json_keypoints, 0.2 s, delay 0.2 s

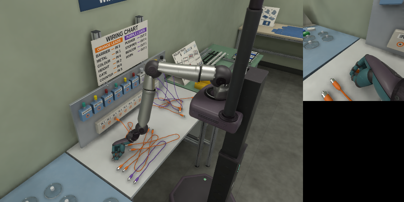R 439 441 20, -17 55 -82, 95 31 1, 0, tips 11 44 121, 19 49 122, 7 45 63, -10 43 56, -22 42 51. Base. Camera -253 1022 1055, 49 -66 -58, -80 -59 0
{"arm": {"points": [459.2, 375.3, 118.4, 429.7, 437.9, 19.9, 448.7, 444.1, 20.1], "thumb": [11.1, 43.6, 121.1], "index": [18.8, 49.0, 122.2], "middle": [6.6, 45.0, 62.7], "ring": [-10.5, 43.1, 55.6], "little": [-21.9, 41.9, 50.7]}, "base": [0.0, 0.0, 0.000]}

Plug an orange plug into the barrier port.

{"arm": {"points": [457.8, 375.4, 109.4, 428.3, 438.3, 11.0, 447.3, 444.5, 11.3], "thumb": [14.9, 43.2, 124.5], "index": [16.5, 51.6, 125.8], "middle": [6.6, 44.0, 74.8], "ring": [-10.4, 39.9, 65.7], "little": [-20.9, 38.8, 59.8]}, "base": [0.2, 0.1, 0.000]}
